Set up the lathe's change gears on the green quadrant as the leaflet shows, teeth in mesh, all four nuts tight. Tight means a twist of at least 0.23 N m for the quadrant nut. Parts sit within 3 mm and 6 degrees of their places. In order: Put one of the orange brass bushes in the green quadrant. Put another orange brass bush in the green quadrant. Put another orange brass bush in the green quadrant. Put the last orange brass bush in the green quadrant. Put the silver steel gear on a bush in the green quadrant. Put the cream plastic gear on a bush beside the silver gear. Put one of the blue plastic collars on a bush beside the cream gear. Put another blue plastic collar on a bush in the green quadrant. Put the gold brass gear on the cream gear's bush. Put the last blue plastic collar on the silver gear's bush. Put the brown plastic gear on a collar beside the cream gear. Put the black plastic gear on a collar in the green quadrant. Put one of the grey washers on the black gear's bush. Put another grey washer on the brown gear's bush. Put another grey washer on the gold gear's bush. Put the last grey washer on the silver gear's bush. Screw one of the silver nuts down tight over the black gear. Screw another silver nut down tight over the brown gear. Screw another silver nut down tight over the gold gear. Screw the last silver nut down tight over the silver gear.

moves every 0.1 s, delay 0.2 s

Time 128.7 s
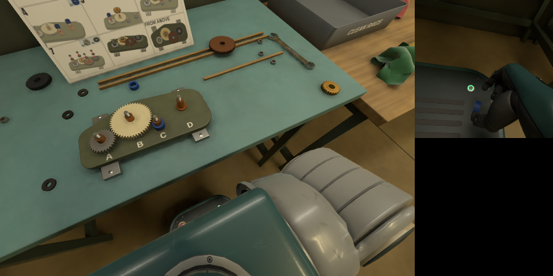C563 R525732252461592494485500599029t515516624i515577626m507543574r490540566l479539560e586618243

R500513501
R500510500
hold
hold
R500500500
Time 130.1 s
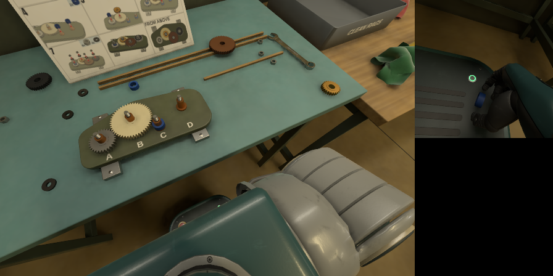C563 R525741252469595495485500599029t515516624i515577626m507543574r490540566l479539560e578623241

Rt500505501i500495500
hold
Rt500505500i500495500
Rt500505500i500495500
Rt500505500i500494500
Rt500504500i500494500
Rt500505500i500494500
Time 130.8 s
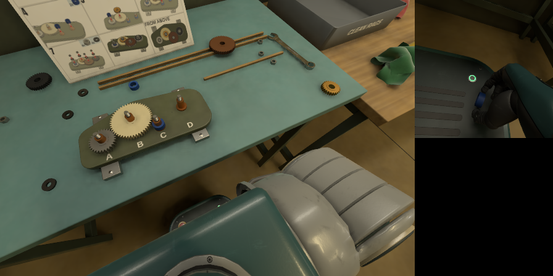C563 R525741252469595495485500599020t515522625i515571626m507543574r490540566l479539560e578623241

Rt500505500i500494500
Rt500501499i500498499
Rt500506498i501493498m499500499r500500499l500500499
Rt501511497i502489496m500500497r500500497l501500497
Rt501514496i502487496
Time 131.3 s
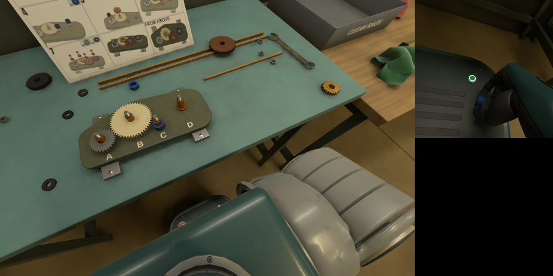C563 R525741252469595495485500599013t515526625i515565626m507543574r490540566l479539560e578623241

Rt501513497m500500497r500500497l501501497
Rm500500497r500500497
Rm500500497r500500497l500500498
Rm500500497r500500497l500500498
hold
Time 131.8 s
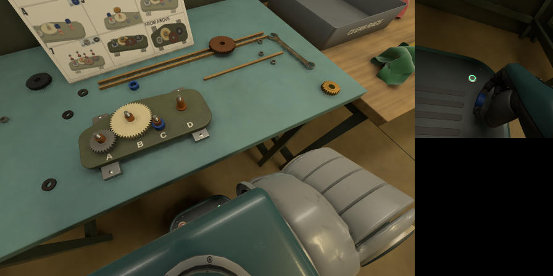C563 R525741252469595495485500599012t515527624i515564625m507543570r490540562l479540556e578623241

Rt501513497m500500497r500501497l500501498
hold
Rm500500497r500501498l500501498
hold
Rm500501498r500501499
hold
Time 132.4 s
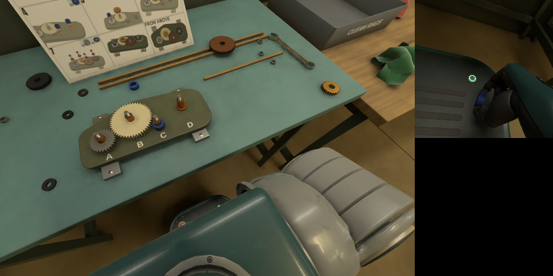C563 R525741252469595495485500599012t515527624i515564625m507544564r490541557l478541552e578623241

R500499500
R500497500r499501499
R500494500e500494500
R499490501e499490501
R499486501e498486501
R499484500e499484500
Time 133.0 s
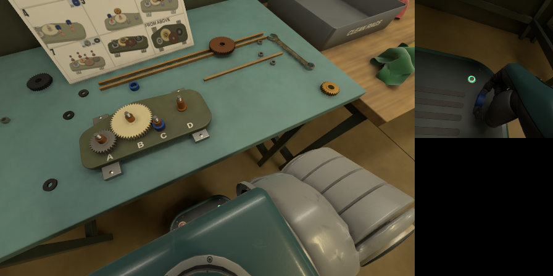C563 R525740252469595495485500599012t515527624i515564625m507545563r490542556l478541551e579623241

R500481500e500481500
R500478500e502478500
R500474500e504476500
R499473500e505475500
R499477500e502478500
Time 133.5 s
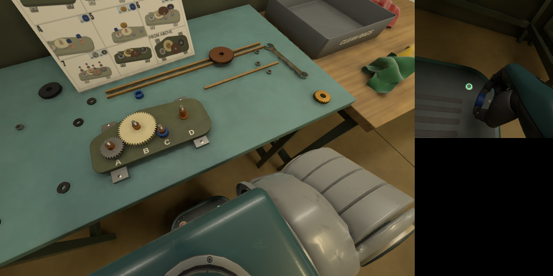C563 R525740252469595495485500599012t515527624i515564625m507545563r490542556l478541551e579624241

R499480500e499480500
R499479500e500479501
R499479500e499479501
R500478500e500478500
R499477500e500478500
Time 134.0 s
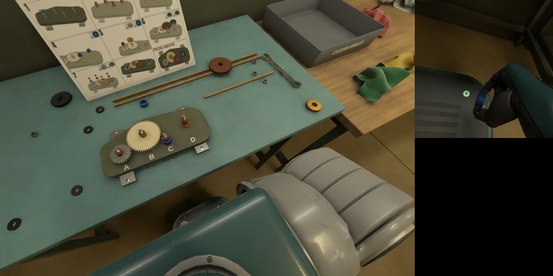C563 R525739252469595495485500599012t515527624i515564625m507545563r490542556l478541551e580623240

R500478500e500478501
R499479500e499479501
R499478501e500478500
R499478501e500478500
R500477500e501478500
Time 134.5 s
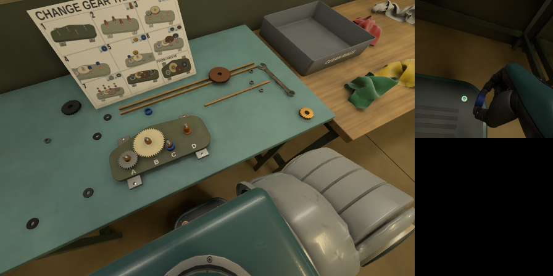C563 R525739252469595495485500599012t515527624i515564625m507545563r490542556l478541551e580623241

R500478499e500478500
R500479500e499479501
R499478500e500478501
R499478500e500478500
R500479500e500478500
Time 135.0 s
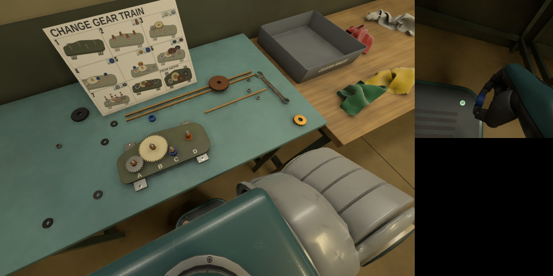C563 R525739252469595495485500599012t515527624i515564625m507545563r490542556l478541551e580622240

R499480500e499479501
R499478500e501478501
R499478500e501478500
R500479501e500479500
R499478500e500478500
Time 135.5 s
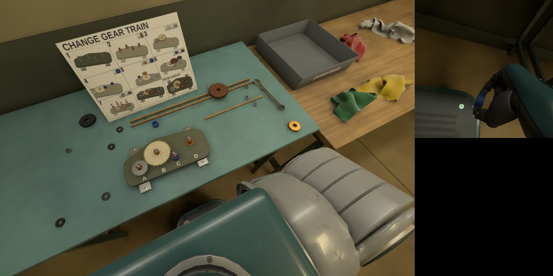C563 R525739252469595495485500599012t515527624i515564625m507545563r490542556l478541551e580623240

R499479500e499478501
R499478500e500478501
R499478501e500478501
R500478500e501478500
R500478500e501479500
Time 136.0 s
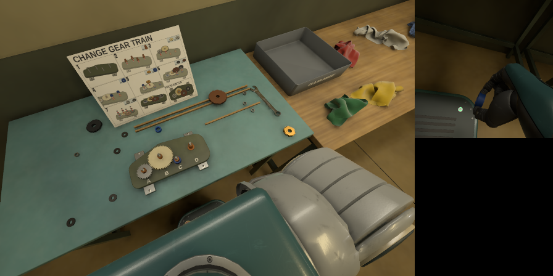C563 R524739252469595495485500599012t515527624i515564625m507545563r490542556l478541551e580623240

R499479500e500479500
R499480500e499479501
R499479500e499479501
R499477500e501478501
R499478501e501478500
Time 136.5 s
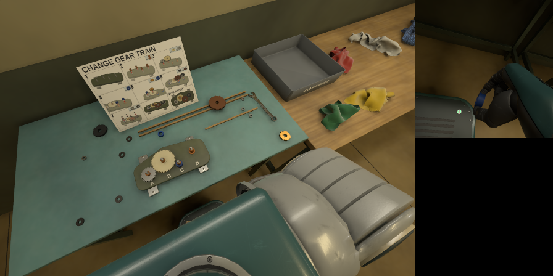C563 R525739252469595495485500599012t515527624i515564625m507545563r490542556l478541551e580622240

R499479500e500479500
R499479500e500479500
R499479500e500479501
R499481500e499480501
R500483500e497482501
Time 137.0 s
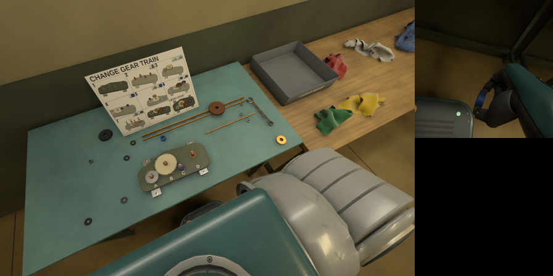C563 R525739252469595495485500599012t515527624i515564625m507545563r490542556l478541551e580623240

R499487501e495484501
R499490501e497489501
R499493500e499493501
Re501497500
hold
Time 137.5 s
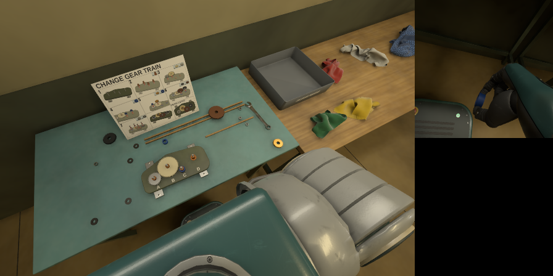C563 R524741252469595495485500599012t515527624i515564625m507545563r490542556l478541551e578623241

hold
hold
R510486506500499499500
R520472511501499497500
R528463514501498496500
R528461514501498496500
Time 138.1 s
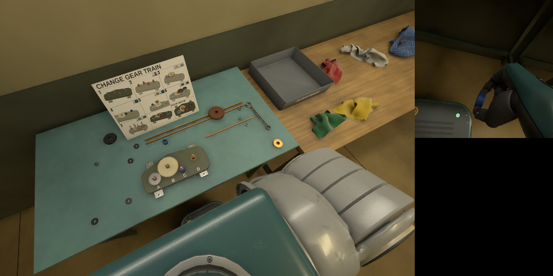C563 R526739253470595495484500599012t515527624i515564625m507545563r490542556l478541551e581622241

R528459515501497495500
R526457514501497495500
R525455514501498496500
R524454514501498496500
R523453514501498496500
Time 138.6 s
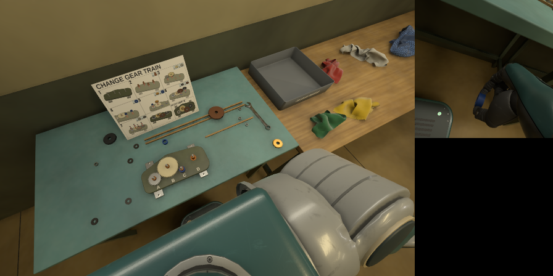C563 R541719260478597496480500598012t515527624i515564625m507545563r490542556l478541551e600603247

R522452514502497495500e520457534
R520452513503496493500
R516452515504495490500t502514497i501489497
R511453521506494488500
R506456529508493486500
